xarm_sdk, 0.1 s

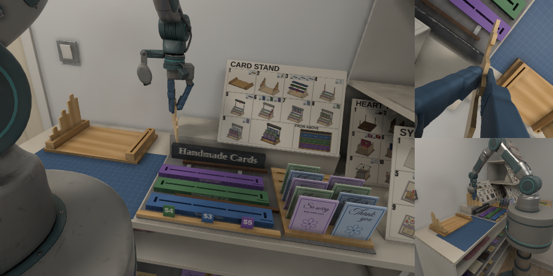R 537 -288 202, 0 -1 -100, 3 100 -1, 5. Base. Camera -216 -193 478, 86 -25 -45, -24 -97 8
arm.set_servo_cartesian([536.6, -288.4, 202.2, -179.6, -0.3, 178.1])
arm.set_gripper_position(46)
base.move(0.0, 0.0, 0.0)

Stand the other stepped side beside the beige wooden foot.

arm.set_servo_cartesian([567.7, -244.9, 198.1, -180.2, -0.2, 170.8])
arm.set_gripper_position(0)
base.move(0.0, -0.1, 0.0)
